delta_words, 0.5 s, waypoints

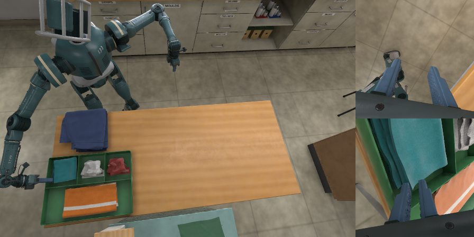R -656 1262 106, 66 75 9, 74 -67 10, 14. L 58 1147 873, 0 100 -1, 35 -1 -94, 44. Base. Camera 1323, 7 92 38, 100 -8 0

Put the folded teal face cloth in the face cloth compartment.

R left 10 up 23 near 4 tipnear 2 tipleft 17
